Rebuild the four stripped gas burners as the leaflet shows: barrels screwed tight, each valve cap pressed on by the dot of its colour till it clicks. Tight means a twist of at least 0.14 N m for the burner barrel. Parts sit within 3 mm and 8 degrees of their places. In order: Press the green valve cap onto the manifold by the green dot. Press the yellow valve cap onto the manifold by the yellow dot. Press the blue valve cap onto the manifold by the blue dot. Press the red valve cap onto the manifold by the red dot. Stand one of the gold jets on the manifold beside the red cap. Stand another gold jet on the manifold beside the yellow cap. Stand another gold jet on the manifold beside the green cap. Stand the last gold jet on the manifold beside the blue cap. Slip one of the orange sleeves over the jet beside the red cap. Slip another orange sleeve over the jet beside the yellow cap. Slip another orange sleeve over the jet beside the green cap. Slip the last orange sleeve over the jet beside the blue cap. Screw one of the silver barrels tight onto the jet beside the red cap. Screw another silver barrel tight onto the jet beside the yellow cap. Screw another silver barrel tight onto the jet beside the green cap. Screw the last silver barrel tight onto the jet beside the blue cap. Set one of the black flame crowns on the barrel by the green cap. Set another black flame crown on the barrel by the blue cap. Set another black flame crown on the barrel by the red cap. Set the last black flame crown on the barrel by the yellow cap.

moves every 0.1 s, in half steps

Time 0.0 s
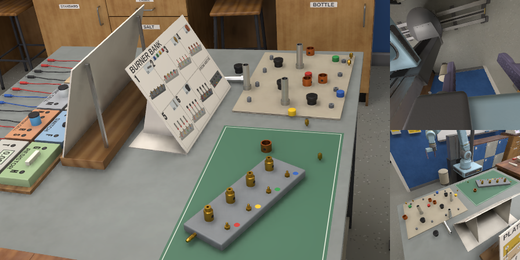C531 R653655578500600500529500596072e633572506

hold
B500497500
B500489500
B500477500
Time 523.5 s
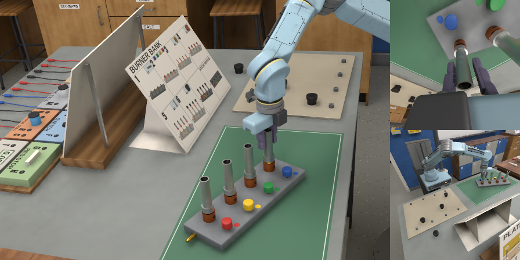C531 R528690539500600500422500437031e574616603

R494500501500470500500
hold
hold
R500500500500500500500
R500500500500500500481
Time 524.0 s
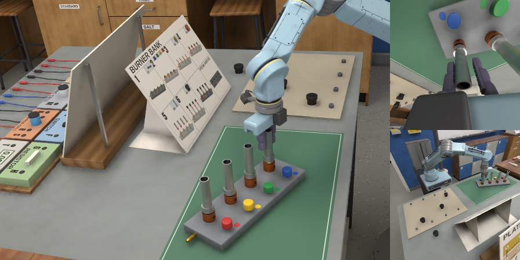C531 R527690539500600500432500427031e574617603

hold
hold
hold
hold
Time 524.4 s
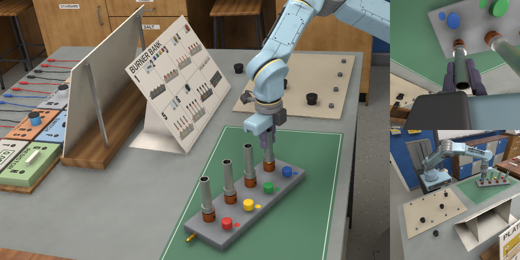C531 R527690539500600500431500427021e574617602

hold
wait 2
R503500500500516500500
R504500498500532500500
R504500498500538500500
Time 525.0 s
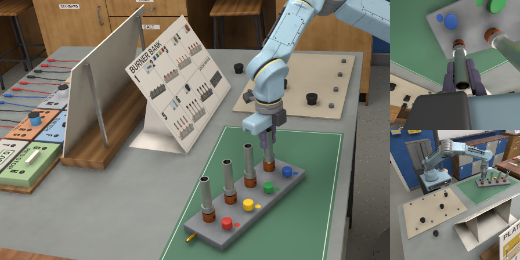C531 R527690539500600500426500433020e574616602

R504500498500540500500
R504500498500540500500
R504500498500540500500
R504500498500540500500e501498498
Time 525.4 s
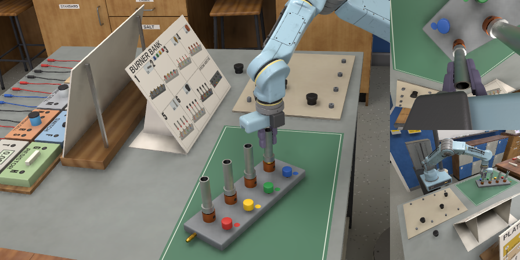C531 R528690538500600500409500457020e575615601

R504500498500538500500
R502500497500540500500
R502500497500540500500
R502500497500540500500
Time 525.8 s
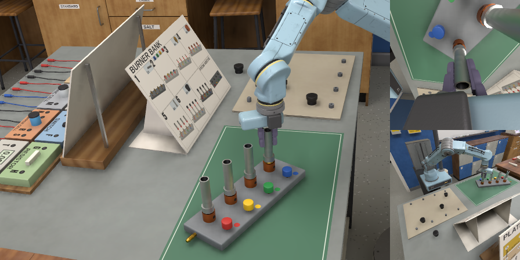C531 R528690538500600500401500485020e575614600

R502500497500540500500
R501500498500538500500
R501500498500538500500e498500499
R501500498500540500500
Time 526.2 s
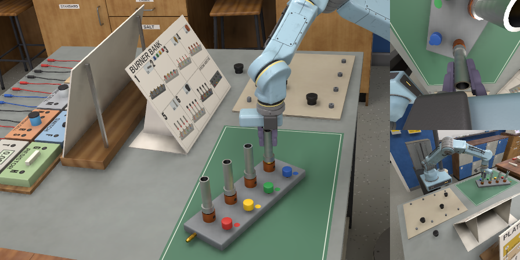C531 R528690537500600500402500518020e575614598

R500500497500540500500
R500500497500540500500
R500500497500538500500
R500500497500538500500
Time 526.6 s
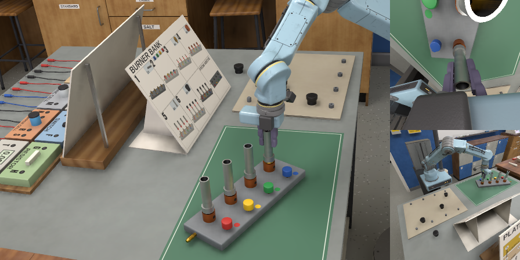C531 R528690536500600500411500546020e576613597

R500500497500540500500
R500500497500538500500
R500500497500538500500
R498500499500538500500e500500497
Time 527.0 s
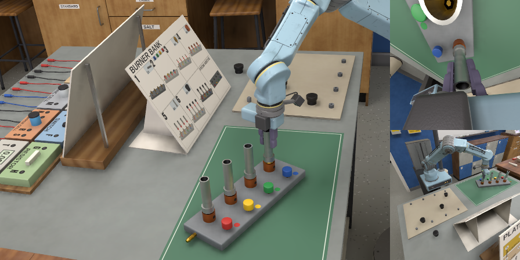C531 R527690535500600500426500567020e577612595

R498500499500538500500e500502497
R498500499500540500500
R498500499500540500500
R498500499500538500500
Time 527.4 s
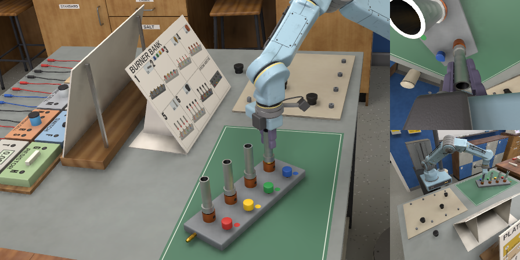C531 R527690535500600500452500588020e577612594

R498500499500538500500
R498500499500540500500
R497500500500540500500
R497500500500538500500
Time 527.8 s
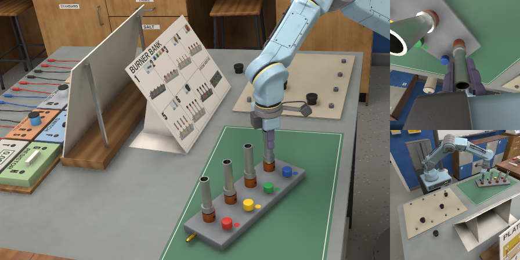C531 R526690535500600500480500598020e578611592

R497500500500538500500
R497500500500538500500e500500497
R497502500500538500500e498502499
R497502500500538500500
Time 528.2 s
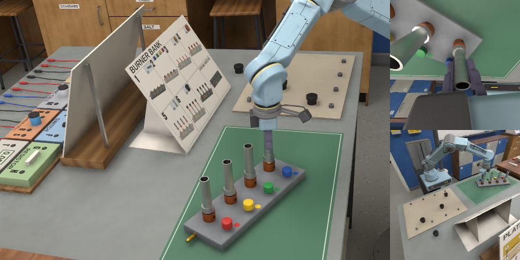C531 R525690534500600500505500600020e578611591

R497502500500538500500
R498502503500540500500
R498502503500538500500
R499502502500538500500
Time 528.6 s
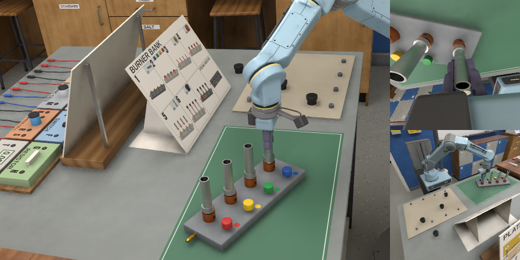C531 R525690535500600500537500593020e579610589

R499500502500538500500
R498500503500538500500
R498500503500538500500
R498500503500540500500e501500498
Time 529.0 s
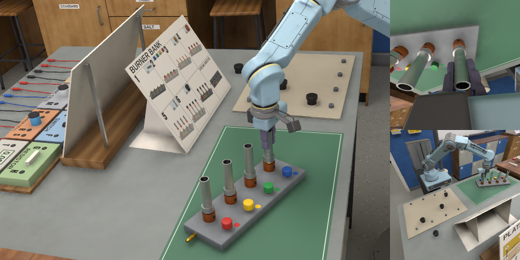C531 R524690535500600500559500581020e579609587

R498500503500540500500
R498500503500538500500
R498498503500538500500
R499500504500538500500
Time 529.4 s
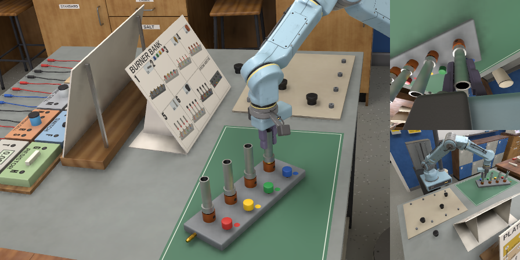C531 R523690535500600500582500557020e580609586

R499500504500538500500
R499500504500538500500
R499500504500538500500
R499500504500538500500
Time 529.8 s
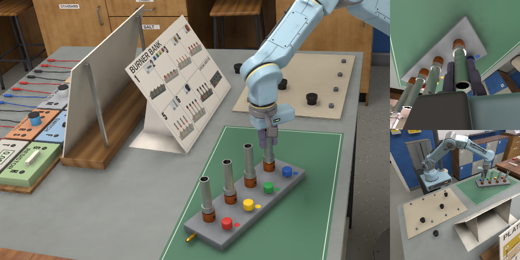C531 R523690536500600500595500530020e581608585

R501500506500538500500e502496501
R500500507500538500500
R500500507500538500500
R501500506500538500500
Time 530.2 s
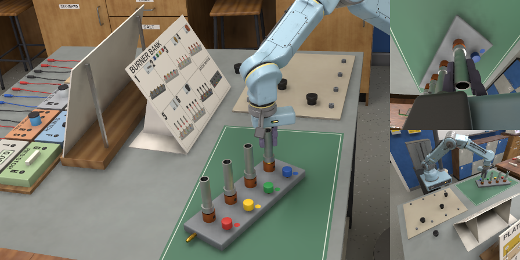C531 R523690537500600500600500502020e581607584

R501500506500538500500
R501500506500538500500
R501500506500538500500
R501500506500538500500
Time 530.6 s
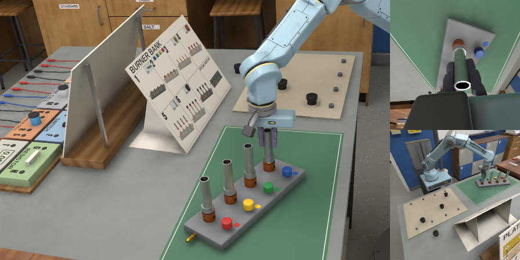C531 R523690537500600500597500476020e583606582

R501500506500538500500
R501500506500536500500
R501500506500538500500e503496500
R501500506500538500500e503496500
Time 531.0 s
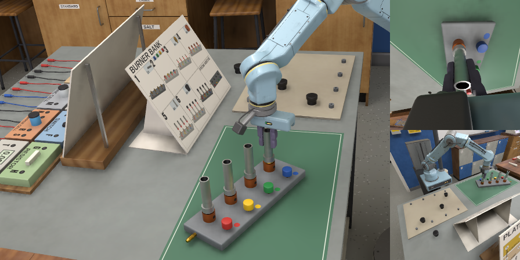C531 R523690538500600500584500446020e584605581

R501500506500538500500e505496496
R501500506500538500500e506496495
R502500504500538500500e506496495
R502500504500538500500
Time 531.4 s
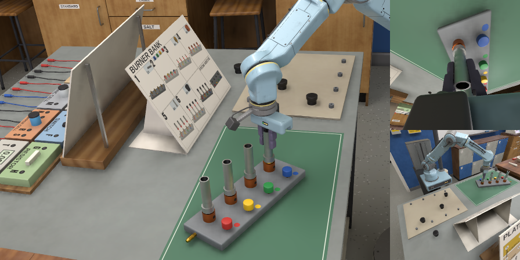C531 R524690539500600500565500424020e585604580

R502500504500534500500
R500500503500522500500
R500500503
hold
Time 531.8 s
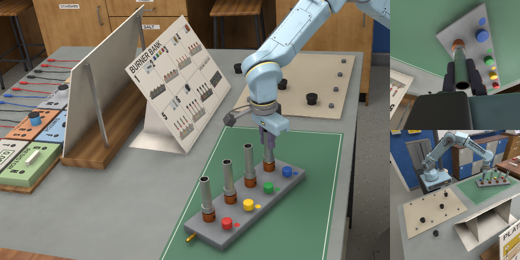C531 R524690539500600500551500414020e586604579

hold
R499500502500498500514
R499500502500498500511
hold
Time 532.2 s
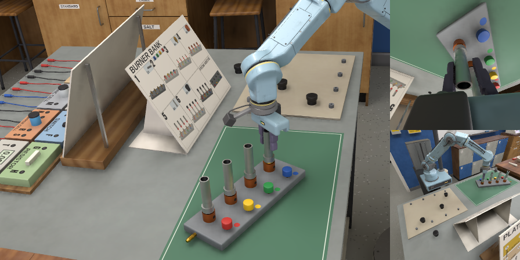C531 R524690540500600500551500414032e586604579

hold
R499500502500496500500
R498500503500488500500
R496500502500478500500
